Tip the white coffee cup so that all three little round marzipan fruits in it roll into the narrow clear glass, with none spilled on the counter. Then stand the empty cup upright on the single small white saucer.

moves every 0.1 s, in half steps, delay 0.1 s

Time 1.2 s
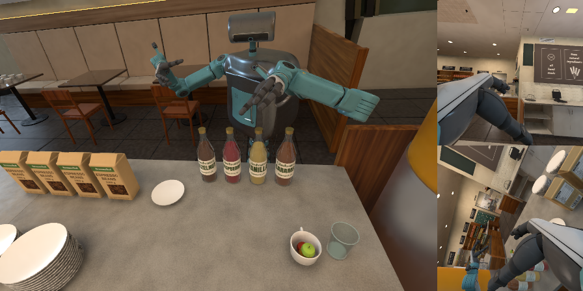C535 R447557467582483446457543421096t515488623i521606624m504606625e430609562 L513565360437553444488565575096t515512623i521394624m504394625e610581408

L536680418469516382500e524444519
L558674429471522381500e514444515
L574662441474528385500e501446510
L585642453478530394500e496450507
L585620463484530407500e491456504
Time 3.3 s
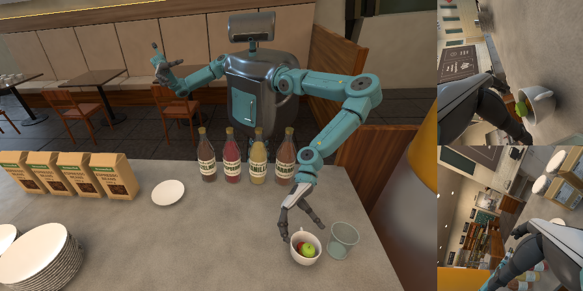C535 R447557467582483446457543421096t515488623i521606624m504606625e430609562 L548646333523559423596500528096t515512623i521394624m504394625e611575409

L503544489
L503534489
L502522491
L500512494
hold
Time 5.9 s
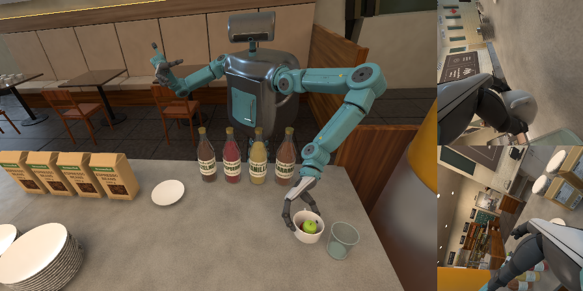C535 R447557467582483446457543421096t515488623i521606624m504606625e430609562 L553645343516559421598500520071t516495625i522411626m503408625e612566412

L552492550500516500500
L547498537500514500500
L538500527500510500500
L525500516500506500500
L515500510
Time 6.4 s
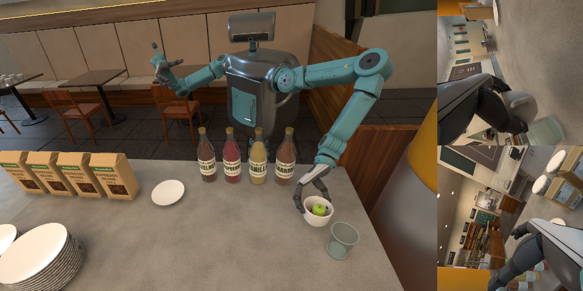C535 R447557467582483446457543421096t515488623i521606624m504606625e430609562 L565643354506559419600500508071t516495625i522411626m503408625e620557421

Lt500460493i498525498m502516498
hold
hold
L499496498504498501500
L498492494509494504500
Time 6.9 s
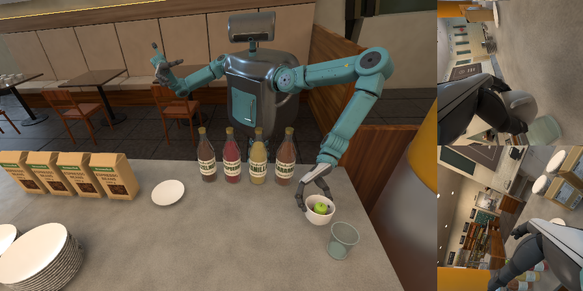C535 R447557467582483446457543421096t515488623i521606624m504606625e430609562 L566644354506559420600500507071t516495625i522411626m504408625e621557422

L495488489517488508500
L490484486521484511500
L488482485524480512500
L487480483524476514500
L489482482525474516500
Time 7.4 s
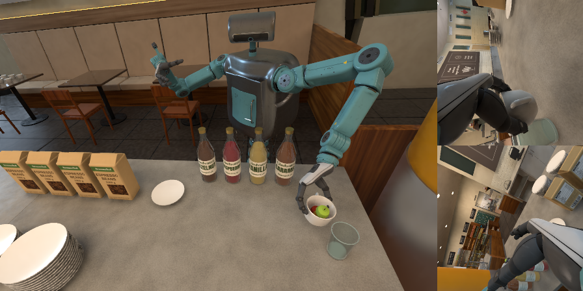C535 R447557467582483446457543421096t515488623i521606624m504606625e430609562 L564641351510573433597506522071t516495625i522411626m504408625e619554422

L489482480521474517500
L489482480519474518500
L489484480519472518500
L489484480517472518500
L491486480517472518500
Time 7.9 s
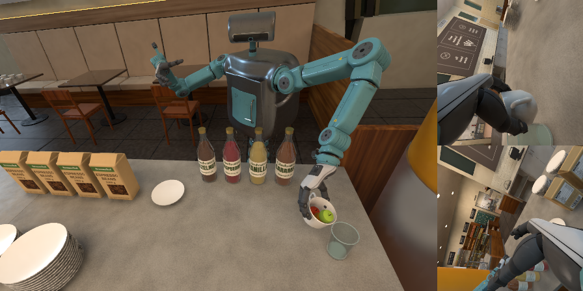C535 R447557467582483446457543421096t515488623i521606624m504606625e430609562 L561637347512586451587515547071t515495625i522411626m504408625e613549419

L492486479515472519500
L492486479514472521500
L495486481512474522500
L497488480512474524500
L499488480512474524500
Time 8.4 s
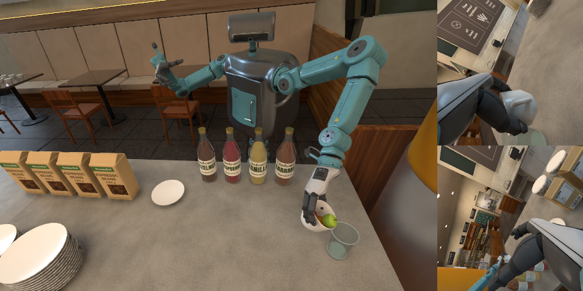C535 R447557467582483446457543421096t515488623i521606624m504606625e430609562 L559634342505594466569522569071t515495625i522411626m504408625e608547417

L501490479510474524500
L503490481509474527500
L506488482509476527500
L509490485510478529500
L509490485508480529500
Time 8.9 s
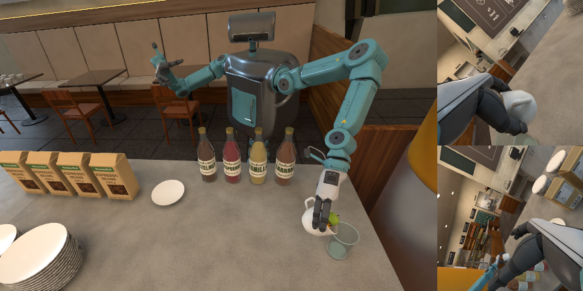C535 R447557467582483446457543421096t515488623i521606624m504606625e430609562 L559632337489596475545527585071t515495625i522411626m504408625e609549417

L511490487506482530500
L513492488506486530500
L514492492506492530500t503460493
L513494495504496530500
L513494495503498528500
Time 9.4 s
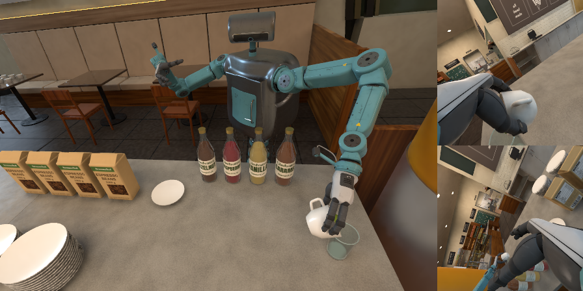C535 R447558467582483446457543421096t515488623i521606624m504606625e430609562 L562630334464590478524532592071t514495625i522411626m504408625e620560420

L512496497505498526500
L514494496505498526500
L514496498503500526500
L514496498503500526500
L512496499502500524500t504460493i497525498
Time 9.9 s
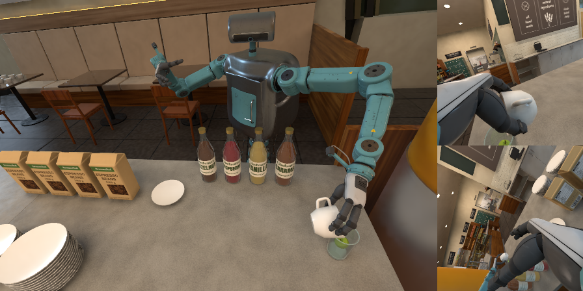C535 R447557467582483446457543421096t515488623i521606624m504606625e430609562 L564629333445581480516534593071t514495625i522412626m504408625e626569423

L512496497504500524500
L514496496505500526500e513542509
L514498498503500526500
L514498498503500526500
L514498498505500526500
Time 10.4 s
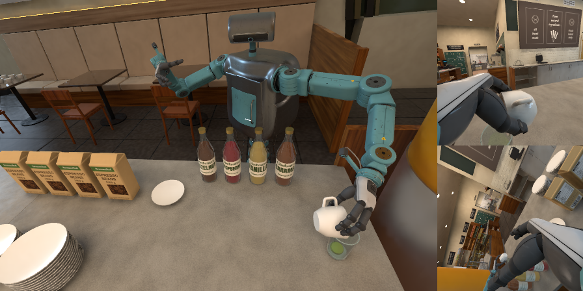C535 R447558467582483446457543421096t515488623i521606624m504606625e430609562 L567628333428567482509534594071t515495625i520411626m504408625e630580425

L514500498504500524500
L514500498502500524500
L514500498502500522500
L510500499502500516500
L506500500503500510500
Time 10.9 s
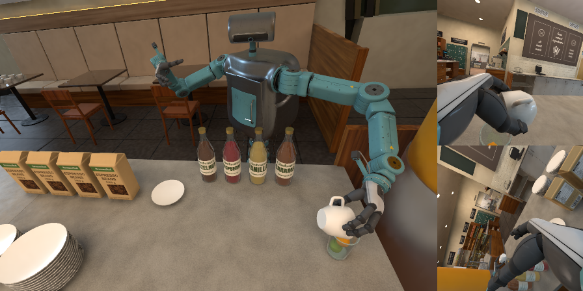C535 R447557467582483446457543421096t515488623i521606624m504606625e430609562 L570628332415551484502532595071t515495625i520411626m504408625e631587426

L502500499502500506500
hold
hold
hold
L502500501502498506500
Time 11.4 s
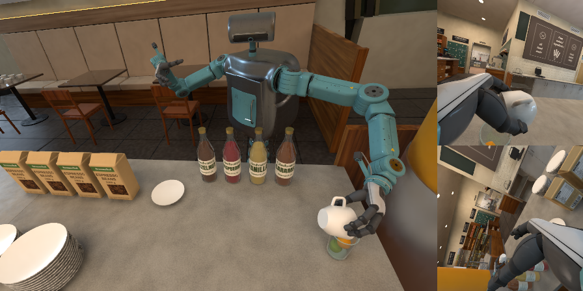C535 R447557467582483446457543421096t515488623i521606624m504606625e430609562 L571628332414548485501531595071t515495625i520411626m504408625e630589426

L506502500501496512500
L510502499503494518500
L512504499502492522500
L513504501503492526500
L513504501503492526500
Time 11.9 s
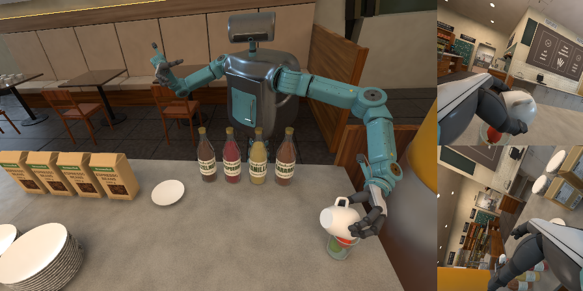C535 R447558467582483446457543421096t515488623i521606624m504606625e430609562 L573628332408533480490529595071t515495625i520411626m504408625e631594428

L511504501501492520500
L506504500501496512500
L502502501500498506500
hold
hold
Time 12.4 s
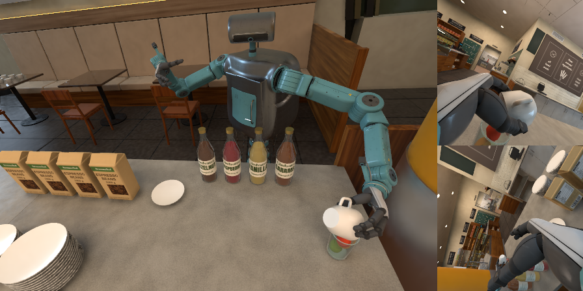C535 R447557467582483446457543421096t515488623i521606624m504606625e430609562 L574628332405523477483527595071t515495625i520411626m504408625e631599429

L500498500
L499496498
L495484489499500498500
L487470481498502492500
L460456482493504481500
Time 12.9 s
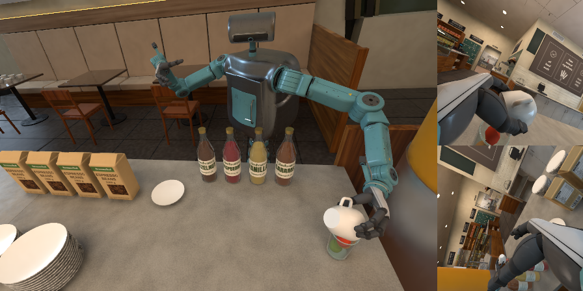C535 R447557467582483446457543421096t515488623i521606624m504606625e430609562 L574626330406524477484528595071t515495625i520411626m504408625e631598429

L433448491487504473500
L413448506486502469500
L402452520486502469500
L396456527488502470500
L395462532489502472500
